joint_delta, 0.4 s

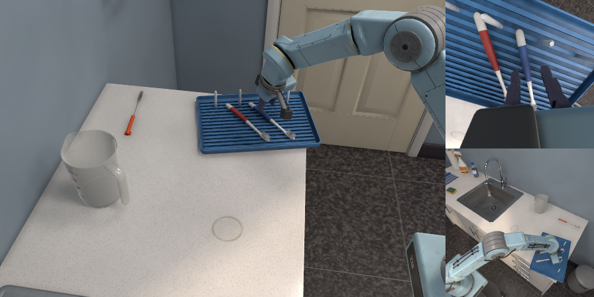R joints 41 44 6 83 -22 42 5, 570 -401 962, 21 -21 -95, -70 -71 0, 32. Torso joints 534. Camera 542 532 1708, 10 -70 -70, -99 -15 1

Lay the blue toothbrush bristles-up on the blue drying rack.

R503428504515497565470540
